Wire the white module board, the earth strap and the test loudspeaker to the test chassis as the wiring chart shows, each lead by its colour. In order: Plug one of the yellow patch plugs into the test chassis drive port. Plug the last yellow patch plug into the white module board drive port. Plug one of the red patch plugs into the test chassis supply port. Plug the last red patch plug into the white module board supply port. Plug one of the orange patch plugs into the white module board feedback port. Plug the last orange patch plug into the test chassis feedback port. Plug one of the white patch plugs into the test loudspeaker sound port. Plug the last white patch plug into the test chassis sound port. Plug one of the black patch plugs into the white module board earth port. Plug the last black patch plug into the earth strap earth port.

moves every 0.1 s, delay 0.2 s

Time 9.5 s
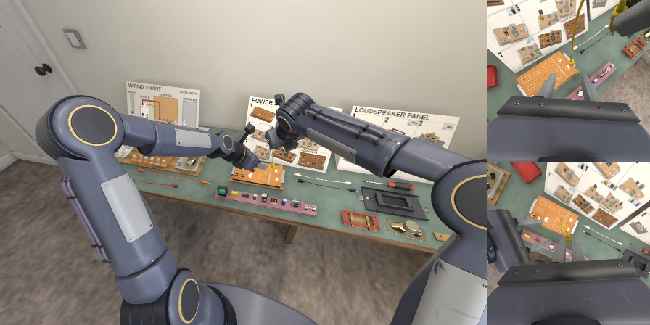C546 R531616374503586550594480527011e573555280 L515640378558571540556500417050e437552309

B500511502
B500519502
R498499499 B500527503
B500534505
B500539506
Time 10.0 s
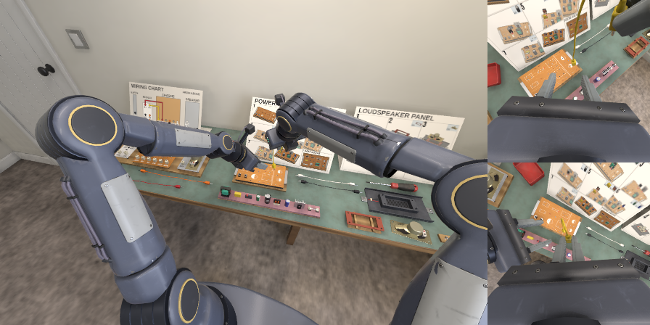C546 R530616374503586550594481528011e572555281 L515640378558571540556501417050e436552309

B500545506
B500550507
B500557508
B500562509
B500564509
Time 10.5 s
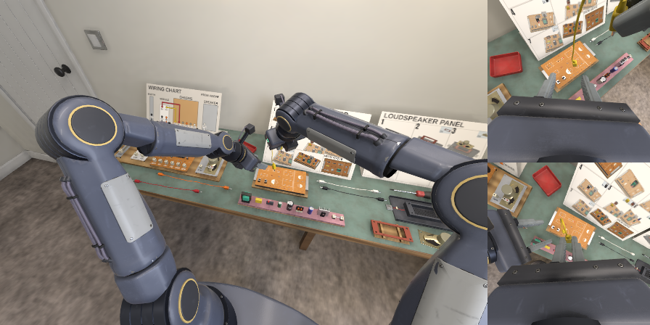C546 R530616374503586550594480528011e572555281 L515640378558571540556501417050e436552309

B500568509
B499569509
B499571510
B500573510
B500572510
